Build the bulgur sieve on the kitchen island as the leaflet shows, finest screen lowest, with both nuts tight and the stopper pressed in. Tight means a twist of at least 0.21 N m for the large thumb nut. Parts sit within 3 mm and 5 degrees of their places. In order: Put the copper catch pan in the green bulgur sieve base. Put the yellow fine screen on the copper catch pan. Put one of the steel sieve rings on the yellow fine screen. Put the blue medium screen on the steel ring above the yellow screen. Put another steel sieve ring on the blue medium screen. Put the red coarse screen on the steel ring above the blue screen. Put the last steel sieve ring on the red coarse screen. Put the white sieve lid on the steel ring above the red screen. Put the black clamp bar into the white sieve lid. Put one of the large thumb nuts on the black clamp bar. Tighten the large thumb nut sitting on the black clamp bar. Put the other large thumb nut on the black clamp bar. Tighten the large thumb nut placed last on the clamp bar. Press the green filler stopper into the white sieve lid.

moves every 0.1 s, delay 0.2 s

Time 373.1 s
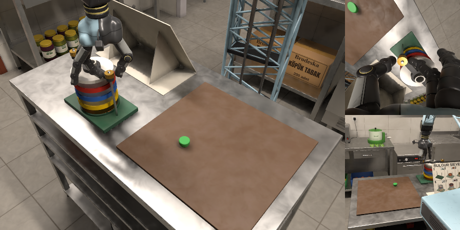C544 R453630430501600500400501491031t500471676i530598674m500526678r470598675e529495487

R500499501500461500500i500512491r500510492
R500499501500460500500r500506495
R501500500500460500500i500503497r500503497
R500500500500460500500r500504497
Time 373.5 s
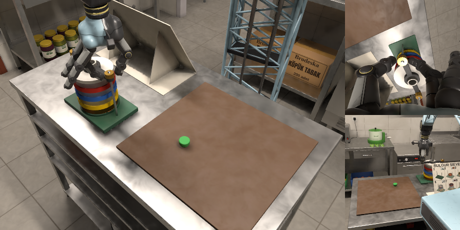C544 R453630430501600500411501455031t500471676i530621660m500526678r470618663e526494490

R499500500500460500500r500505496
R499500500500460500500i500501499r500505496
R500500500500460500500r500505496
R500500500500462500500
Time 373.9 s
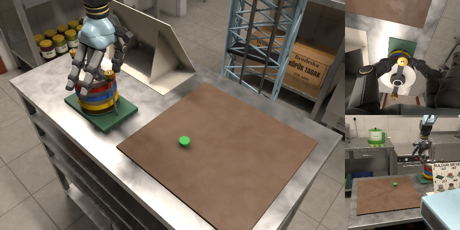C544 R453630430500600500448500414031t500471676i530624657m500526678r470620661e521493495

R500500500499468499500
R500500500500476499500
R500500500500487500500
hold
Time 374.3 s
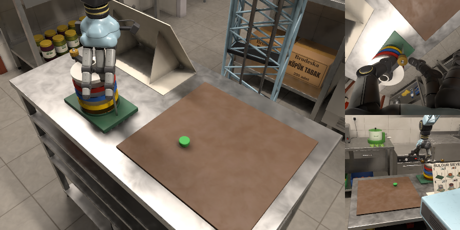C544 R453630430500600500498500400031t500471676i530624657m500526678r470624657e516494500

hold
hold
hold
R500500500
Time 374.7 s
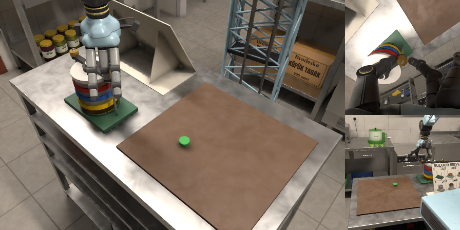C544 R453630430500600500510500401031t500471676i530624657m500526678r470625657e515494501

hold
R500500500
R500500499
hold
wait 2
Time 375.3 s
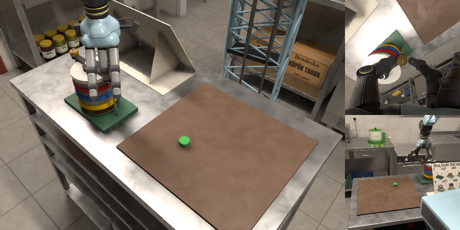C544 R453630430500600500510500400031t500471676i530624657m500526678r470625657e515494501

Rt500502500m500497500
Rt500504500m500495500
Rt500504500m500495500
Rt500504500m500495500
Rt500499500m500498500
Rt500504499i500499501m500493498r500498501
Rt500509497i500494505m500486494r500494505
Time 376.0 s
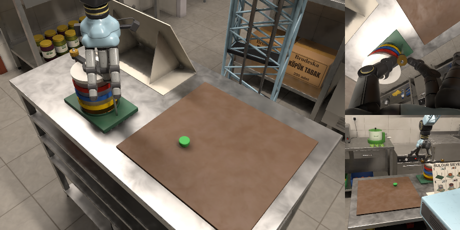C544 R453630430500600500510500400025t500474676i530624657m500522679r470625657e515494500

Rt500514495i500493506m500479491r500493506
Ri500492506r500492506
Rt500513495i500492506r500492506
Rt500513496i500492506r500492506
Ri500492505r500492505
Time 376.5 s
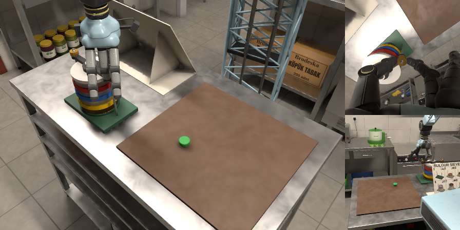C544 R453631430500600500510500400022t500475675i530617663m500520678r470616664e515494500

Ri500492505r500492505
Ri500492505r500492505
Ri500492505r500492505
Ri500492504r500492504
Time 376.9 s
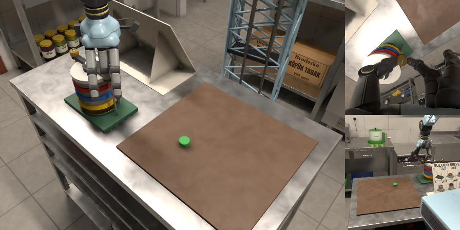C544 R453631430500600500510500400021t500475675i530607670m500520678r470607670e515494500

R500500500500504500500i500493504r500494503
R500500500500513500500i500494503r500495502
R500500500500524500500r500496502
R500500500500533500500
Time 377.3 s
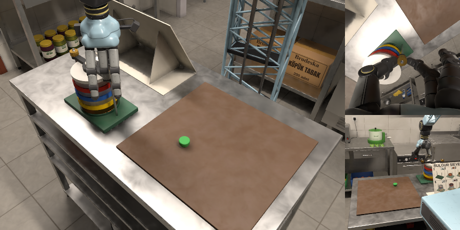C544 R453631430501600500506500400021t500475675i530598675m500520678r470598675e515494500

R500500501500538500500
R501500500500541500500
R501500500500543500500
R501499500500543500500
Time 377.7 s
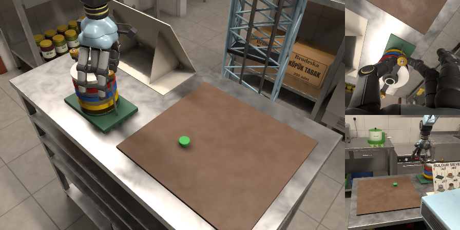C544 R453631430501600500461500408021t500476675i530595676m500520678r470595676e519494497

R501500500500542500500
R501500500501540500500
R501500500501536500500
R501500500500530500500
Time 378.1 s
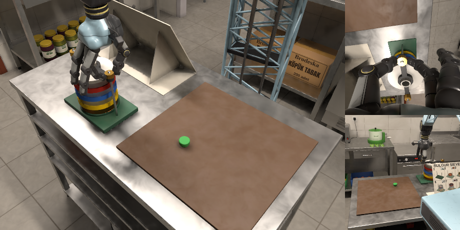C544 R453631430501600499416500446021t500476675i530595676m500520678r470595676e524494492

R502500500500523500500
R502500500500518500500
R502500500500512500500
hold
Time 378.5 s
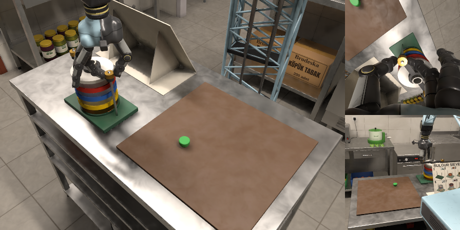C544 R453631430501600500401501483021t500476675i530595676m500521678r470595676e528495488

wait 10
Rt500507498m500487496
Rt500501500m500498500
Rt500499500m500501500
hold
Rt500499500
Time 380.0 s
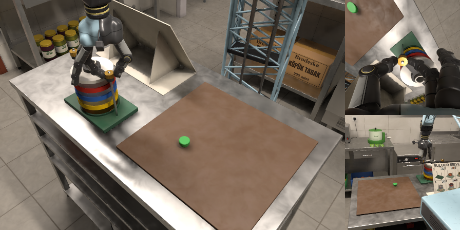C544 R454631430500600499400500491022t500476675i530595676m500522678r470595676e529495487

R500500500t500498500m500500499
Rt500497500m500501500
hold
Rm500501500
hold
R500500500500495500500
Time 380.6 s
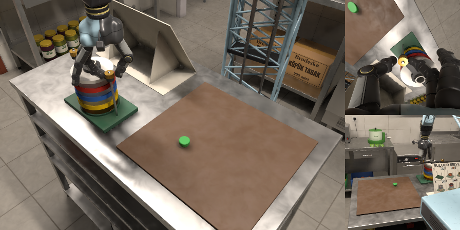C544 R454631430501600500400500490028t500473676i530595676m500525678r470595676e529495487

R500500500500480500500
R499500500500467500500i500507497r500507497
R499500500500460500500
R499500501500460500500i500508495r500509495
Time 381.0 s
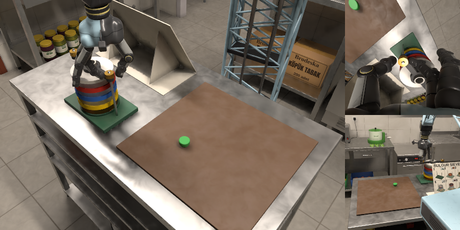C544 R454631430501600500402500480030t500473676i530595676m500526678r470595676e528494488

R500500500500460500500t500499500i500513492m500501500r500514491
R500499500500460500500i500515490r500516490
R500499500500460500500i500516489r500516489
R500499500500460500500i500512491r500512491
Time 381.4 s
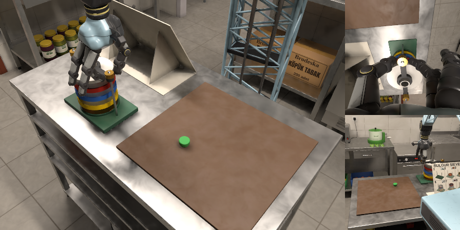C544 R454631430500600500427500431030t500472676i530605671m500526678r470605671e523494493

R500500500500460499500i500508493
R499500500500463499500i500505496r500505496
R500500500500469500500r500503497
R501500500499477500500
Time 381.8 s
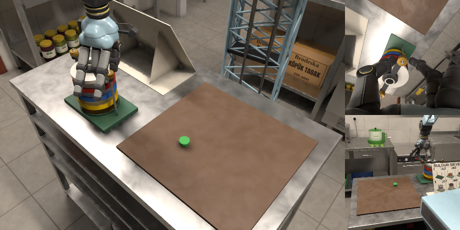C544 R453630430500600500476500403032t500472676i530622659m500526678r470621660e518494498

R501500500500488500500r500503497
hold
R500500500500500500500
hold
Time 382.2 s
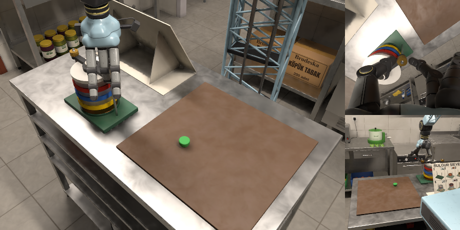C544 R453630430501600500509500400032t500472676i530625657m500526678r470621660e515494501

Rm500499500r500503497
Rt500504500m500495500
hold
Rt500504500m500495500
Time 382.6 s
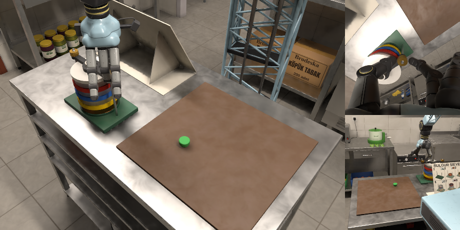C544 R453630430501600500510500400032t500472676i530625657m500526678r470622660e515494501

Rt500499500m500499500
Rt500503499i500499501m500493498r500503498
Rt500509497i500496504m500485494r500499501
R500500500t500514495i500492507m500479491r500494504
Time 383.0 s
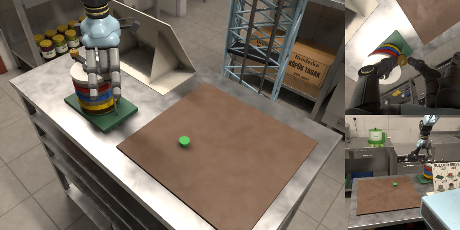C544 R453630430501600500509500400026t500474676i530625657m500523678r470621660e515494501

Ri500491507m500481492r500492506
Ri500492506m500481493r500492506
Ri500492506r500492505
Ri500492505r500492505
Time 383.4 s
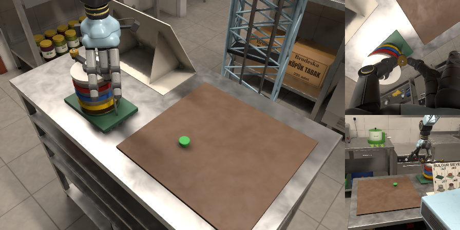C544 R453631430501600500509500400022t500476675i530616664m500521677r470616664e515494501

Ri500492505r500492505
Ri500493504r500492505
R500499500500504500500i500493504r500492505
R500499500500512500500i500493504r500492504
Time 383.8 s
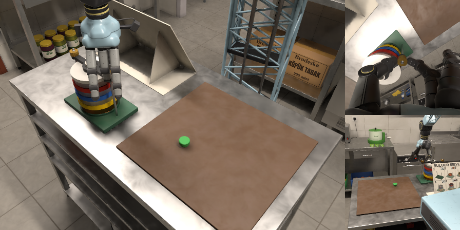C544 R453631430501600500509500400022t500476675i530607671m500521677r470606670e515494501

R500499500500522500500
R500499500500532500500i500496502r500495502
R500500500500538500500
R500499500500541500500
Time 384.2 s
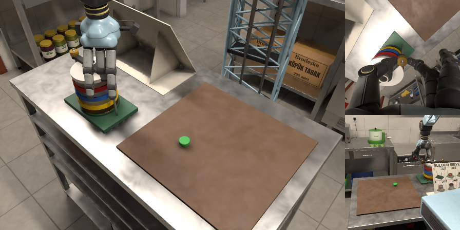C544 R453631430501600500489500401022t500476675i530600674m500521677r470597675e516494499

R501499500501543500500i500498501r500498501
R501499500501543500500
R501500500500542500500
R500500501500540500500
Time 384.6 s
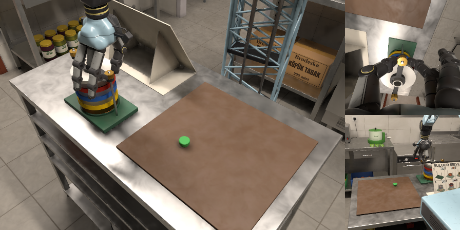C544 R453631430501600500436501423022t500476675i530598675m500521678r470595676e521494495

R500500501500536500500
R501500500501530500500
R501499501500525500500e511502489
R501499500500519500500
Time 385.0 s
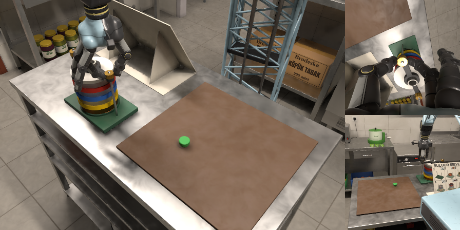C544 R453631430501600500406501467022t500476675i530597676m500521678r470594676e526494490

R501499500500513500500
hold
hold
hold
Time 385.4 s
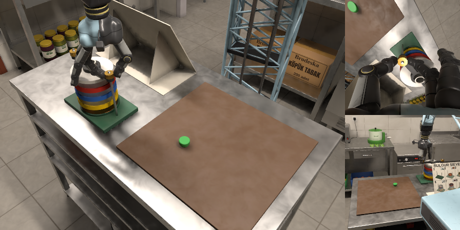C544 R453631430501600499400501491022t500476675i530597676m500521678r470594676e529495486

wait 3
Rt500507498m500489496
Rt500501500m500499500
Rt500499500m500501500
hold
Rt500499500
Rt500498500m500500499
Rt500497500m500501500
Rt500498500
Rt500500499m500501500
Rt500501500
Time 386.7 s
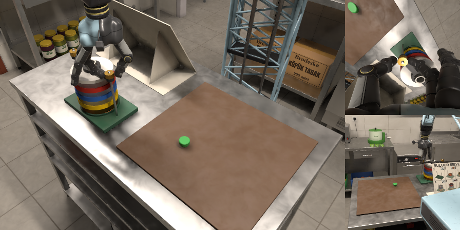C544 R454631430501600500400501490028t500473675i530597676m500524678r470594676e529495486

R500500500500497500500
R500501500500489500500t500499500i500511494m500501500r500513494
R500501500500479500500t500499500i500517490r500517491
R500501500500467500500i500520487m500501500r500517490
R500500500500459500500t500499501i500514490r500514490
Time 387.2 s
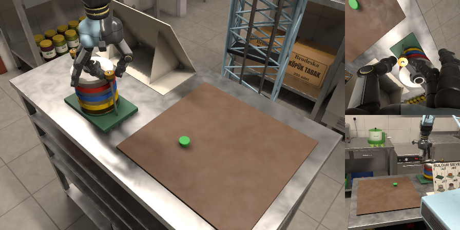C544 R454631430501600500402501481029t500473675i530602673m500525678r470601674e529495486

R500500500500456500500i500512491r500513490
R500499500500456500500r500511491
R500500500500456500500i500505496
R500500501499455500500r500504497
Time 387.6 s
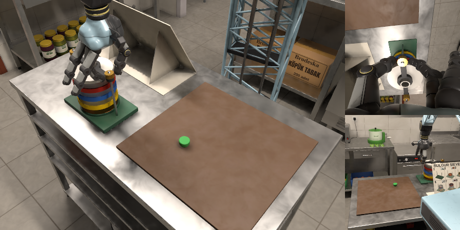C544 R454631430501600500427501432031t500472676i530621660m500526678r470619662e524494491

R500501500499455500500i500501499
R500500500500459500500
R500500500500466500500
R500500500500476499500i500502498
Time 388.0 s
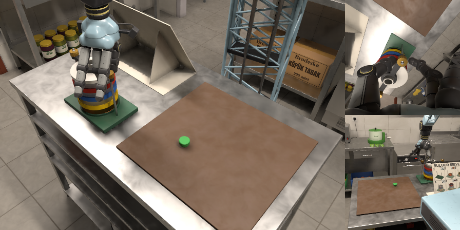C544 R453631430500600500481500402031t500472676i530624658m500526678r470625657e519494497

R500500500500488499500
hold
R500500500i500503497
hold
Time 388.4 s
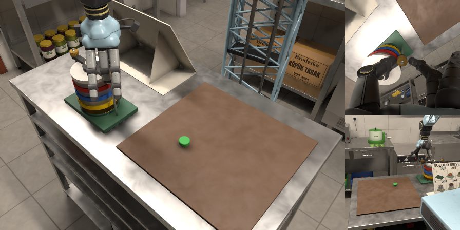C544 R453631430501600500510500400031t500472676i530623659m500526678r470625657e515494500

hold
hold
Rt500504500i500502498m500497500
Rt500506500m500495500
hold
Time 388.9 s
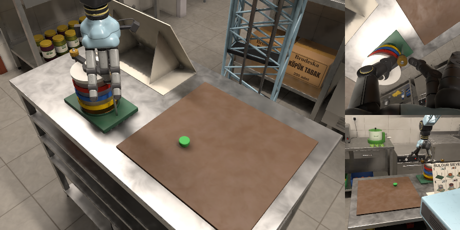C544 R453631430501600500509500400031t500472676i530622659m500526678r470625657e515494500

Rt500502500i500503497m500495500
Rt500503499m500496499
Rt500508497i500501499m500489496r500497503
Rt500513495i500497503m500482493r500493506
Rt500515495i500493505m500480492r500491508
Rt500511496i500492506m500486495r500492506
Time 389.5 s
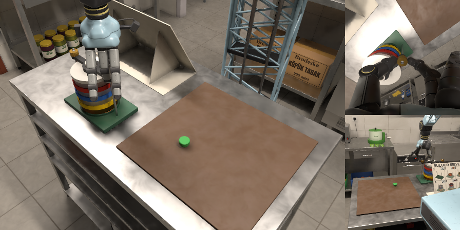C544 R453631430501600500509500400023t500475676i530621661m500522678r470624657e515494500

Rt500507498i500492506m500492497r500492506
Ri500492505r500493505
Ri500493505r500497502
hold
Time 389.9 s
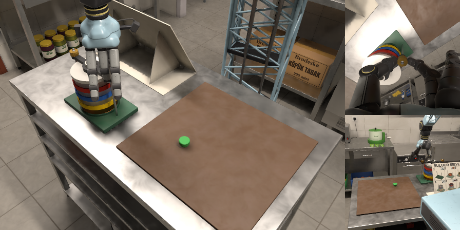C544 R453631430501600500509500400022t500476676i530612667m500521678r470611668e515494500

R500499499500501500500i500496502
R500500499500508500500i500501499
R501500499500518500500i500502499m500490497
R501500500500529501500t500509497i500498501m500488496
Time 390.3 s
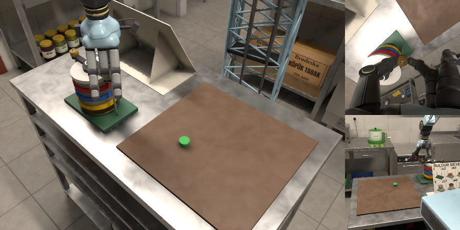C544 R453631430501600500509500400022t500476676i530605672m500522678r470605672e515494500

R501499500500536500500t500510496i500497502m500486495
R501499500500540500500t500512496i500499501m500484494
R500500500500542500500t500513496i500499500m500482494
R501499499500543500500t500514495i500500499m500480492
